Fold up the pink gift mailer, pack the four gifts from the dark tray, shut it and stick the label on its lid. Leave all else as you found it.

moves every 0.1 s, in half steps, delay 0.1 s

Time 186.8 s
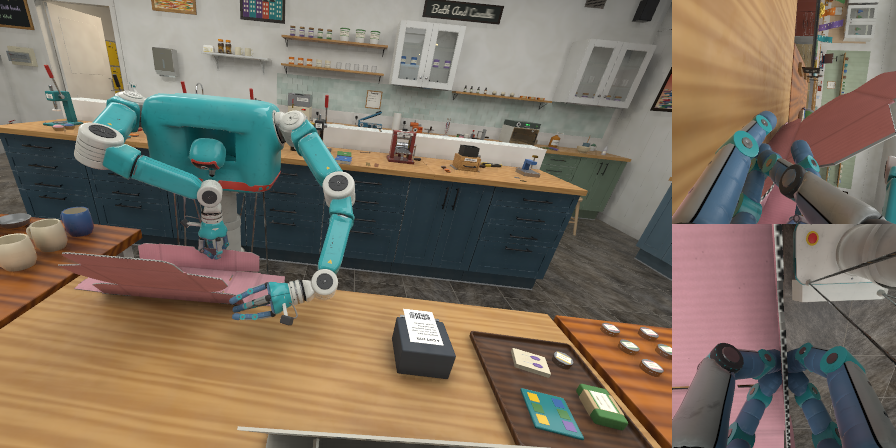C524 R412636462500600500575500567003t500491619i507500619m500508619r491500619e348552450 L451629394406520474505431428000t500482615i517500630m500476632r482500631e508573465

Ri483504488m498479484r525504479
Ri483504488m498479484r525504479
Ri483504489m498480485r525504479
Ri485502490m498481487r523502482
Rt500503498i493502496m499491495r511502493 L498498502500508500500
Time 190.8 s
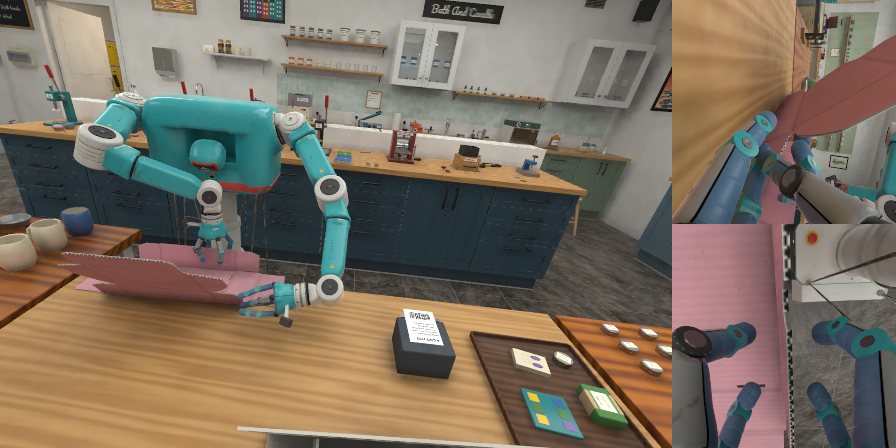C524 R412636462500600500575500567059t500464623i536500623m500537623r464500623e347552450 L454629400402520491492431428000t500482615i517500630m500476632r482500631e504575463

L500492510
hold
hold
hold
L500494502
R500494502e498502498 Le516498504
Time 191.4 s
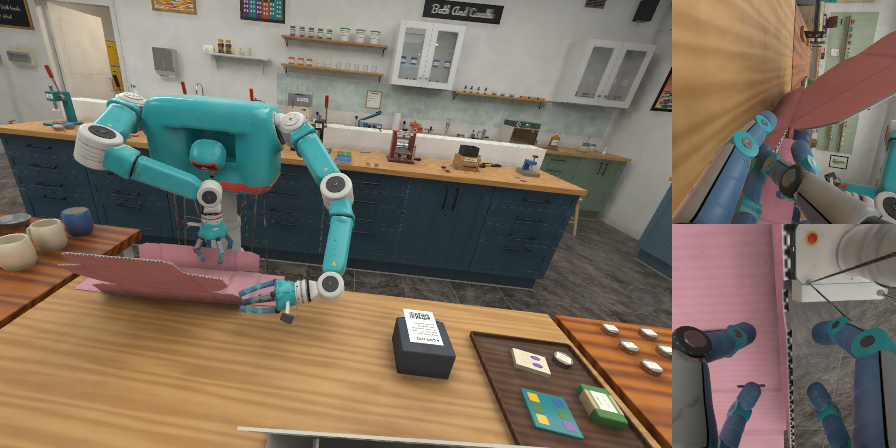C524 R412636462500600500575500567059t500464623i536500623m500537623r464500623e347552450 L454629402402520491492431428000t500482615i517500630m500476632r482500631e506574464

Re496506496 L500494500498498498500e524500503
Re496510494 L500496502e526504505
R500494500e496510494 L502492502500500500500e524506503
Re496514494 L500496502e524508501
Re496514492 Le524508501
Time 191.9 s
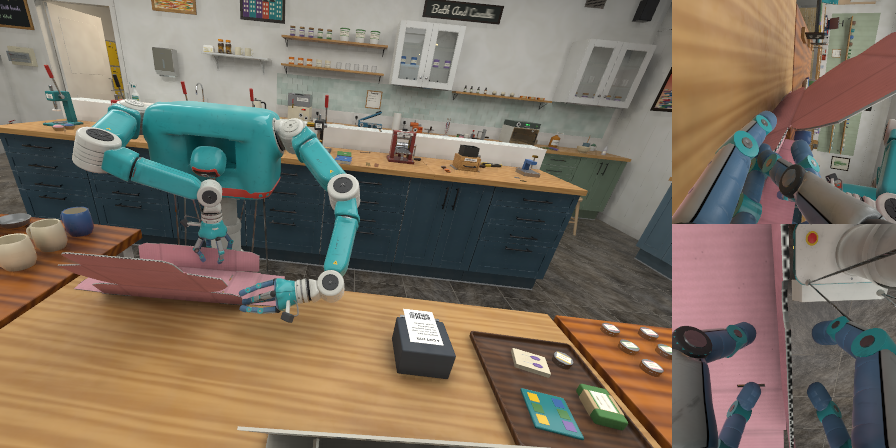C524 R412636462500600500575500567059t500464623i536500623m500537623r464500623e346555448 L454629402403521490492431428000t500482615i517500630m500476632r482500631e513575465

R500496502e496516494 Le524510503
Re496514494 Le520510504
Re496512496 L500496502e514508504
R500498502e498510498 Le510508502
Re500508498 Le506506502
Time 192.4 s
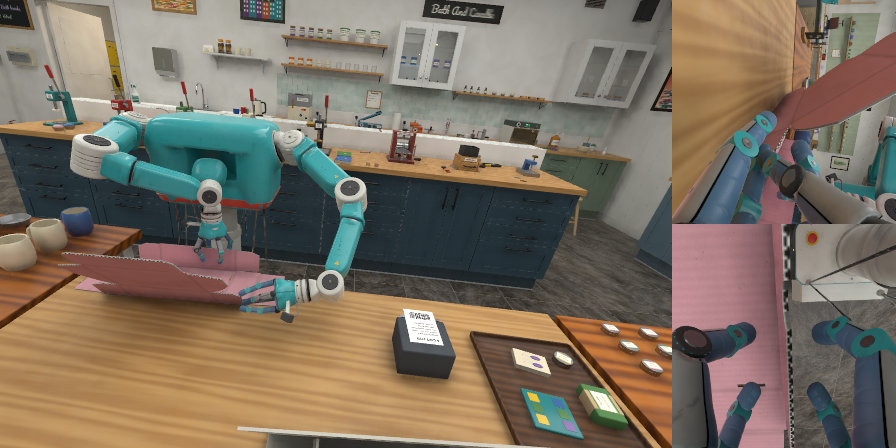C524 R412636462500600500575500567059t500464623i536500623m500537623r464500623e345559447 L454629402403521490492431428000t500482615i517500630m500476632r482500631e518577466

hold
hold
hold
hold
R500478502 L498500502500502500500
R500456502 L496502504
